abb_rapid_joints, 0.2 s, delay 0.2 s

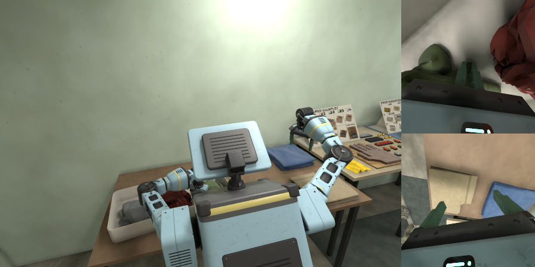R joints 153 64 -97 67 -86 116 -111, 499 -552 302, 0 0 -100, 91 41 0, 110. L joints 116 28 -94 97 85 -84 32, 517 106 21, 1 0 -100, 62 79 1, 10. Torso joints 355. Base. Camera -447 202 906, 91 -13 -40, -18 -98 -9
T_ROB_R: MoveAbsJ [152.8,63.7,-96.9,66.7,-85.5,115.7,-111.0], vmax, fine, tool0;
T_ROB_R: g_MoveTo 110.0;
T_ROB_L: MoveAbsJ [116.2,28.1,-93.7,97.2,84.7,-84.4,31.5], vmax, fine, tool0;
T_ROB_L: g_MoveTo 10.0;
Set_torso [354.6];
Set_base [0.0,0.0,0.0];

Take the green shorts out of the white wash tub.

T_ROB_R: MoveAbsJ [152.8,63.6,-96.9,66.6,-85.5,115.7,-111.0], vmax, fine, tool0;
T_ROB_L: MoveAbsJ [116.6,28.5,-93.2,97.2,85.7,-85.1,31.1], vmax, fine, tool0;
T_ROB_L: g_MoveTo 5.8;
Set_base [-0.1,0.1,0.0];
